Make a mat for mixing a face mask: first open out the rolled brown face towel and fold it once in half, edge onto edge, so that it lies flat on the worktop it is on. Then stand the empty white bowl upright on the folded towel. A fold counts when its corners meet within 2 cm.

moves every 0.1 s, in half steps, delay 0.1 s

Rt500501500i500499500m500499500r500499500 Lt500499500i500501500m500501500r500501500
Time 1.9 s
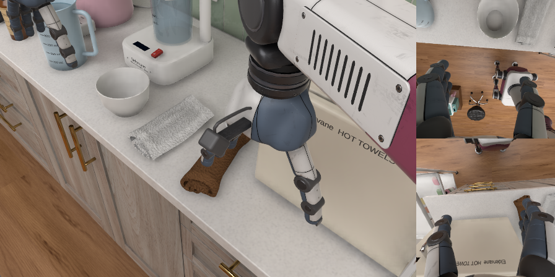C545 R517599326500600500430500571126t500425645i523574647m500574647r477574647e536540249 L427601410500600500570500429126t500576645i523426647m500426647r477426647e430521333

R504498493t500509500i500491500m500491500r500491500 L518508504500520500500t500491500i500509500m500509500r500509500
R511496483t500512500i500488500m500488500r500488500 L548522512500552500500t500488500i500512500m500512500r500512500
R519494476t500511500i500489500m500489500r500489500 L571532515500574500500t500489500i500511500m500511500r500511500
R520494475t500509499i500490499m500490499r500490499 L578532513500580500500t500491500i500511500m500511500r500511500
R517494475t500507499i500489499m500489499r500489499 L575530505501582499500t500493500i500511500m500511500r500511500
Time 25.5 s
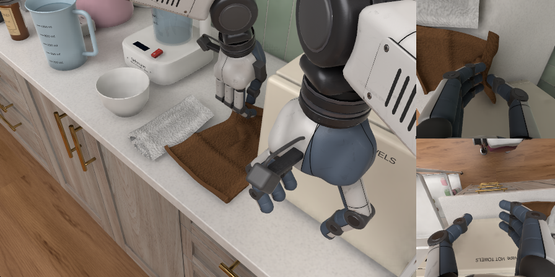C545 R526595312500600500430500571050t500465644i523533646m500533646r477533646e540541234 L519627397518597518571474566004t500511645i523491646m500489647r477491647e435549371

L489492489
hold
hold
L500500500
hold
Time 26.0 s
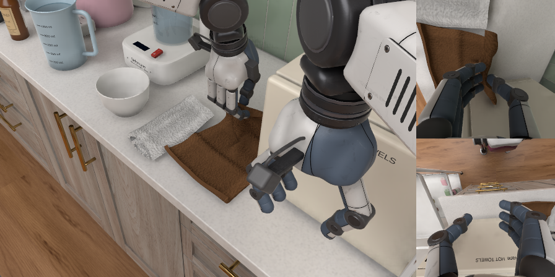C545 R526595312500600500430500571050t500465644i523533646m500533646r477533646e540541234 L516625394518597518571475566004t500511645i523491646m500489647r477491647e431544370

hold
hold
hold
L476506476500502500500
L454516450501504499500
L447522443501504496500
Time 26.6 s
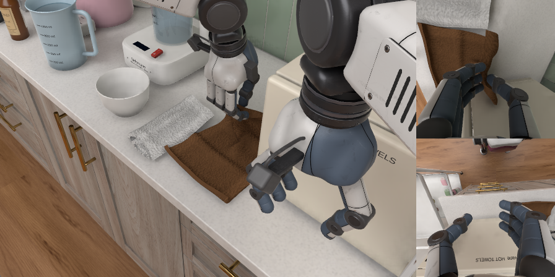C545 R526596312500600500430500571050t500465644i523533646m500533646r477533646e540541234 L514626392517597517571475566004t500511645i523491646m500489647r477491647e430543370

L449526449500504497500
L456532456
L462534462500500500500
L469534466
L473534470
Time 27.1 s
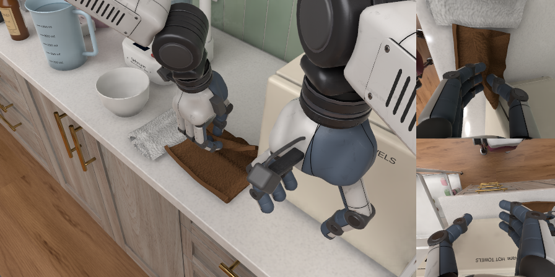C545 R526596312500600500430500571050t500465644i523533646m500533646r477533646e540541234 L501634378520596518572473564004t500511645i523491646m500489647r477491647e423533365

L476536476
L480534480
L489520489
L496506496
hold
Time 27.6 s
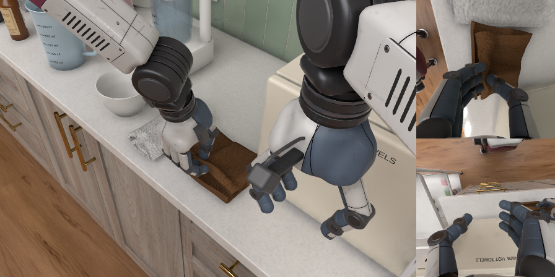C545 R526596312500600500430500571050t500465644i523533646m500533646r477533646e540541234 L496641373520596518572473564004t500511645i523491646m500489647r477491647e424532363

hold
hold
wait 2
L499510499500504500500
L494520497500508500500
L493524499499510499500
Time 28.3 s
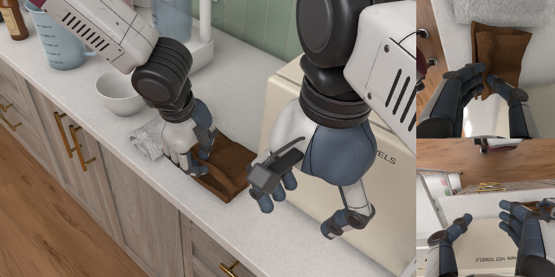C545 R526595312500600500430500571050t500465644i523533646m500533646r477533646e540541234 L496642373521596518573473562004t500511645i523491646m500489647r477491647e425533363

L493522499499510499500
L496514499501506499500
hold
hold
hold
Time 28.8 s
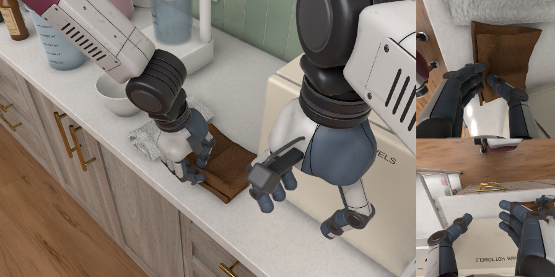C545 R526595312500600500430500571050t500465644i523533646m500533646r477533646e540541234 L495646373522596517576472558004t500511645i523491646m500489647r477491647e425534364

L497500503
L496500501
L496500501t500502500i500498501m500499500r500497500
Lt500507500i500493501m500494500r500493500
Lt500510500i500490501m500491500r500490500
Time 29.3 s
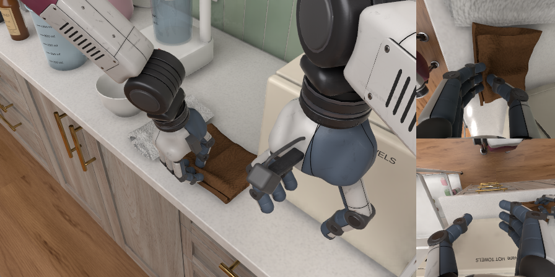C545 R526596312500600500430500571050t500465644i523533646m500533646r477533646e540541234 L494646373522596517576472558005t500511645i523491646m500489647r477491647e425533364

Lt500509500i500491500r500491500
hold
hold
hold
L499498499t500503500i500497500m500498500r500497500
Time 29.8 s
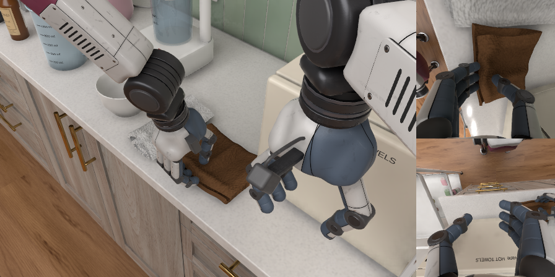C545 R526596312500600500430500571050t500465644i523533646m500533646r477533646e540541234 L494646373522596517576472558023t500521645i523481647m500480647r477480647e425533364

L497490497r500498500
L496480496t500503500i500497500m500497500r500497500
L496472496t500507500i500493500m500493500r500493500
L494470494
L493466496
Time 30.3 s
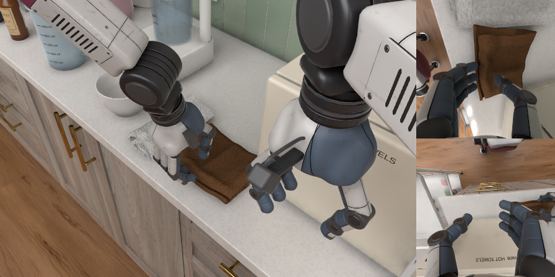C545 R526596312500600500430500571050t500465644i523533646m500533646r477533646e540541234 L493641372522596517576472558035t500527645i523474647m500474647r477474647e421531363

L489462503499496501500r500498500
L470464538494482506500t500510500i500491500m500491500r500491500
L449472576490468510500t500517500i500483500m500483500r500483500
L434476596489460511500t500525500i500476500m500476500r500476500
L432476599489458511500t500527499i500473499m500472499r500474499
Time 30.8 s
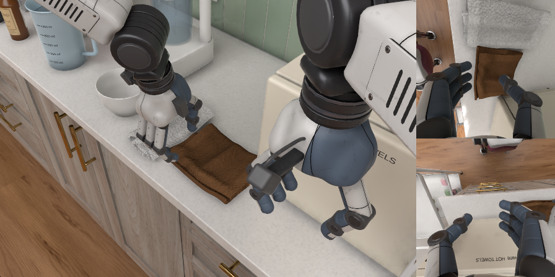C545 R526596312500600500430500571050t500465644i523533646m500533646r477533646e540541234 L483632385514598515565480574065t500541646i523459647m500459648r477459647e409530370

L433474597487456510500t500530499i500472499m500471499r500476500
L434476599487456510500t500524500i500479500m500479500r500479500
L436480597486458508500t500515500m500488500
L437484593487460507500i500492500m500493500r500492500
L439486589489462506500t500506499m500496499r500495499
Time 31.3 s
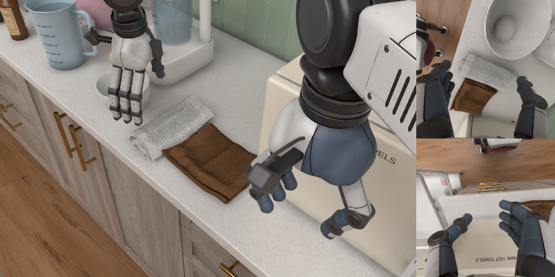C545 R526596312500600500430500571050t500465644i523533646m500533646r477533646e540541234 L467627408503600506536493593124t500571646i523430647m500429647r477430647e399534377

L443490585490468504500t500504499
L450502572494480503500
L460510556r500499500
L479508532t500501500
hold
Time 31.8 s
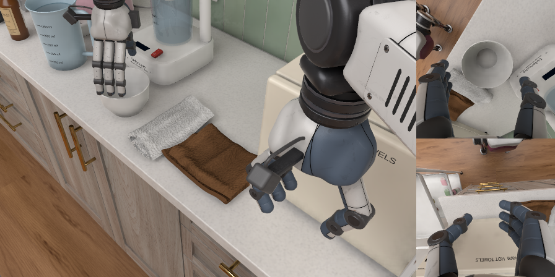C545 R526596312500600500430500571050t500465644i523533646m500533646r477533646e540541234 L454626427500600500517500599126t500575645i523426647m500426646r477426646e393541384

L500500500
hold
R497504506t500499500
R480522537
R461540572501500501500
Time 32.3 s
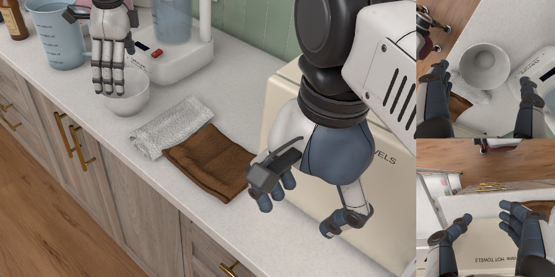C545 R525597315500600500430500571050t500465644i523533646m500533646r477533646e539541237 L454626427500600500517500598126t500576645i523426647m500426646r477426647e393541384

R451552593
R450554594501500501500e483512599
R450552592e480518596
R450552592504500501500e474520593
R451554593504500501500e470526592
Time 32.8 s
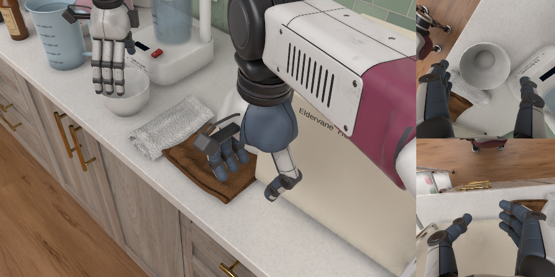C545 R512611339499600500430499571051t500465644i523533646m500533646r477533646e534544263 L454626427500600500517500598126t500576645i523426647m500426646r477426647e393541384

R454554593504500501500e468534590
R457556593
R459556592504500501500
R464562589
R473564589504500501500
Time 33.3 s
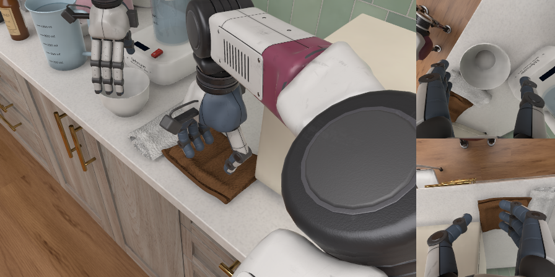C545 R502624361498600502430497571051t500465644i523533646m500533646r477533646e525551282 L454626427500600501517499598126t500576645i523426647m500426646r477426647e393541384

R477564582504500501500
R478564572504500501500
R486564554
R494560534e484550530
R500536517
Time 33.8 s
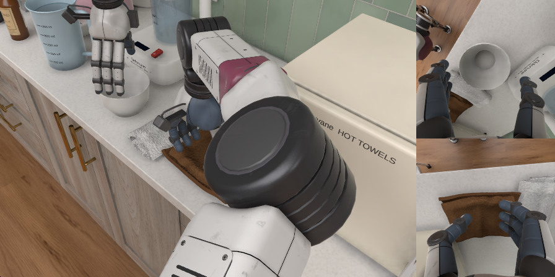C545 R497643380496600503430495571051t500465644i523533646m500533646r477533646e514569301 L454627428500600500517500598126t500576645i523426647m500426646r477426647e393541384

R500512506
hold
hold
R500502500
hold
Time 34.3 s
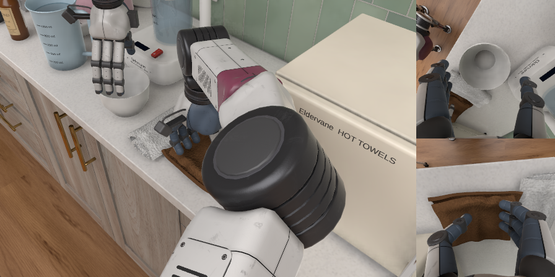C545 R497644380496600504430495571051t500465644i523533646m500533646r477533646e513570302 L454626428500600500517500598126t500576645i523426647m500426646r477426647e393541384

R500502500
R500506500
R500512500
R500512500
R500510500
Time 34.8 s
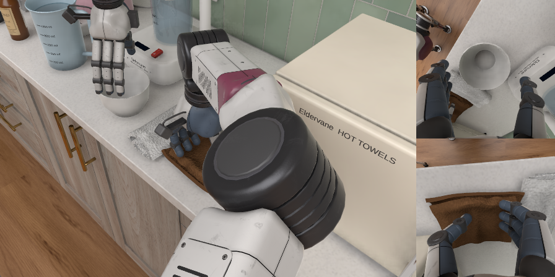C545 R497646380496600504430495571051t500465644i523533646m500533646r477533646e514571302 L454626428500600500517500598126t500576645i523426647m500426646r477426647e393541384

R500510500
R500512500
R500512500
R500512500
R500512500
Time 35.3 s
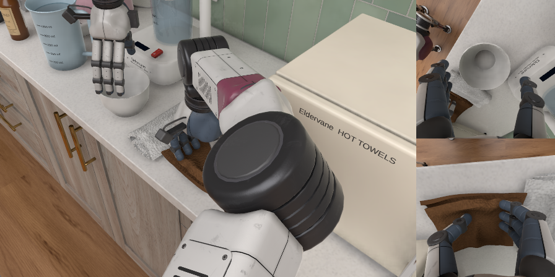C545 R497649380496600504430495571051t500465644i523533646m500533646r477533646e514572302 L454626427500600500517500598126t500576645i523426647m500426646r477426647e393541384

R500498500t500499501i500501501r500501501
Rm500501501
hold
Rm500501500
hold
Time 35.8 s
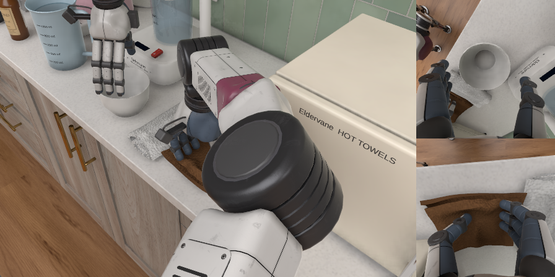C545 R496648380497600504430495571052t500465645i523534647m500534647r477534647e513572302 L454626427500600500517500598126t500576645i523426647m500426646r477426647e393541384

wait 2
R500502500t500497500i500503499m500502500r500503499
R499502501t500498500i500501499m500501500r500501499
R496502504t500493500i500505499m500504500r500506499
R496502504t500496500i500501500m500501500r500502500
R496502504t500491500i500505500m500506500r500506500
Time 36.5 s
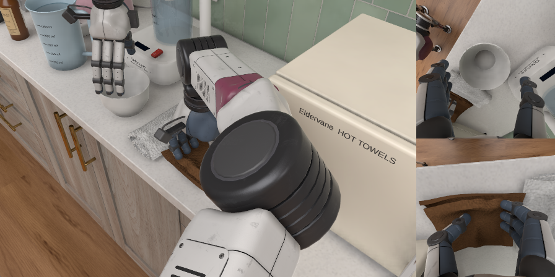C545 R496648381497600504430495571056t500462645i523536646m500536646r477536646e513572303 L454626427500600500517500598126t500576645i523426647m500426646r477426647e393541384

R496502504t500492500r500503500
Rt500492500
hold
Rt500495500
hold
R500500500t500497500
R500492500
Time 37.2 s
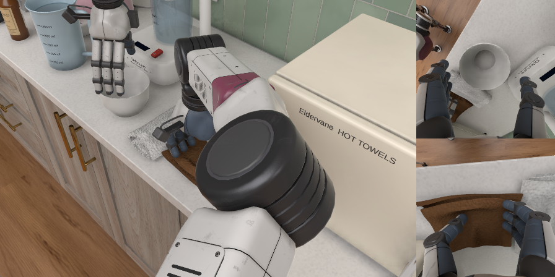C545 R495648382497600504430495571067t500455645i523539646m500540646r477540646e512573303 L454626427500600500517500598126t500576645i523426647m500426646r477426647e393541384

R500482500501498501500t500498500
R500470500t500499500
R500462500t500503500i500498500m500498500r500498500
R500458500t500508500i500496500m500496500r500496500
R501454501t500504500i500501500m500500501r500501500
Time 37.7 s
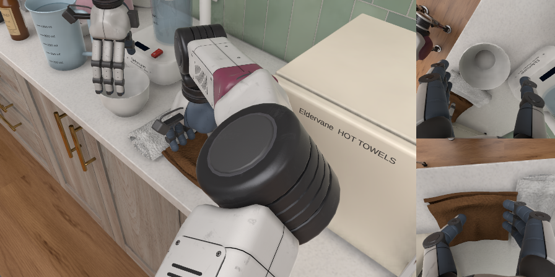C545 R495642381496600504429494570068t500455645i523539646m500540646r477539646e512568302 L454626427500600500517500598126t500576645i523426647m500426646r477426647e393541384

R500464500m500501500
R500482500
hold
hold
R500498494 L500502500
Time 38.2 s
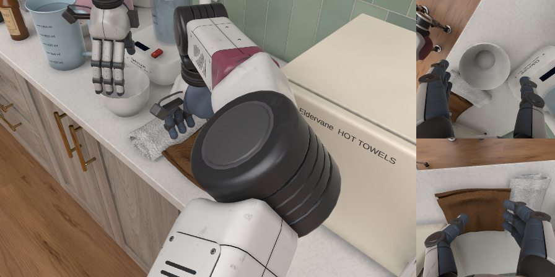C545 R495636382496600504429494570064t500458645i523540646m500540646r477540646e511566302 L454626428500600500517500598126t500576645i523426647m500426646r477426647e393541384

R504480467 L499510499
R510460439e546452452 L499520499
R515448424e551444438 L500526497
R516450422e547448434 L500528497
R520454421e543452432 L499526499
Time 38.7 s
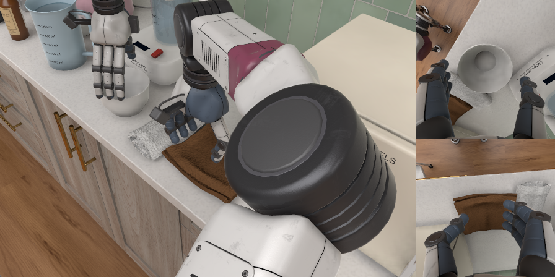C545 R497627369496600505429494570064t500458645i523540646m500540646r477540646e521555289 L454631427500600500517500598126t500576645i523426647m500426646r477426647e393543385

R526458418e544460428 L499524499
R533462414e546468424 L500522500
R539466414 L501518501
R540464413 L500514500
R539466411 L499516499
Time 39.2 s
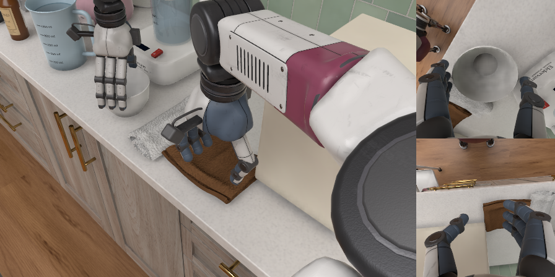C545 R505617347496600505429494570064t500458645i523540646m500540646r477540646e533545267 L454636427500600500517500598126t500576645i523426647m500426646r477426647e394545386

R540468413 L500518500
R540470413e530492411 L501518501
R540468410e530502411
R536470417497500500500 L500502500
R524480448
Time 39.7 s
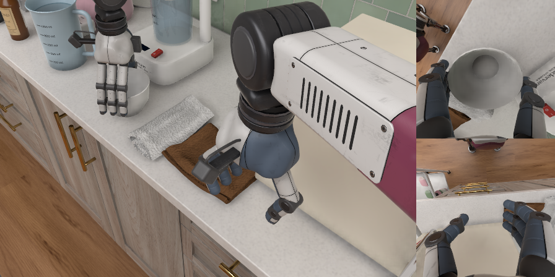C545 R515608324496600505429494570064t500458645i523540646m500540646r477540646e540543242 L454640427500600500517500598126t500576645i523426647m500426646r477426647e395546387

hold
hold
hold
Lt500496500i500504500m500505500r500504500
Lt500488500i500512500m500513500r500512500
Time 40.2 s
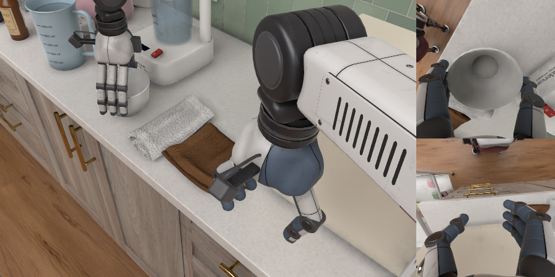C545 R517607319496600504429494570064t500458645i523540646m500540646r477540646e540543240 L454640427500600500517500598126t500576645i523426647m500426646r477426647e395546387

R500500500 Lt500488500r500512500
Lt500490500i500510499m500511500r500511500
Lt500501500i500510499m500497500r500511500
Li500498500m500502501r500499500
Lt500498502i500498501m500505502r500499501
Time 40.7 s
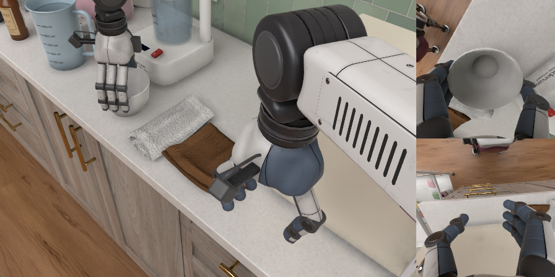C545 R517607319496600504429494570064t500458645i523540646m500540646r477540646e540543240 L454640427500600500517500598112t500566645i523441647m500436646r477441647e395546387

Lt500490503i500499501m500509502r500499501
L500498500t500488503i500503501m500508501r500504501
L500486500t500487502i500505500m500510501r500506500
L501472499i500504500m500511501
L501458499m500512501
